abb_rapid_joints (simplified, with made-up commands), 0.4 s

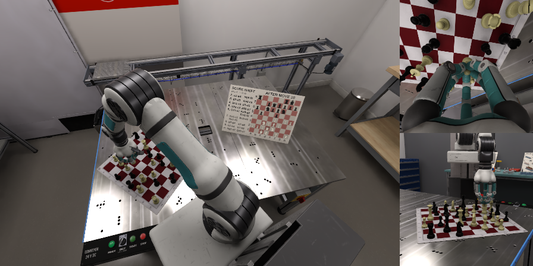R joints -17 45 98 0 36 -50, 590 165 98, 1 1 -100, 39 92 1, 8, tips 0 -10 147, 12 -4 146, 8 11 146, -7 10 147, -10 -3 147. Torso joints 762. Base. Camera 4 144 902, 50 -36 -78, -58 -81 0
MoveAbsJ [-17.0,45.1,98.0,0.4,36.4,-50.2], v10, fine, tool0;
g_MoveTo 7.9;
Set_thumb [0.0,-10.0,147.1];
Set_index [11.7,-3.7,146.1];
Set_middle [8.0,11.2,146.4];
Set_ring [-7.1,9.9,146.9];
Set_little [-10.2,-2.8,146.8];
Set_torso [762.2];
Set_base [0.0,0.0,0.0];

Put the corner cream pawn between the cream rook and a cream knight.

MoveAbsJ [-15.3,49.4,99.7,0.1,30.7,-51.7], v150, fine, tool0;
g_MoveTo 0.0;
Set_thumb [0.0,2.0,139.9];
Set_index [-3.1,1.1,136.8];
Set_middle [-1.7,-2.5,136.8];
Set_ring [3.4,-4.7,136.4];
Set_little [5.7,1.9,135.6];
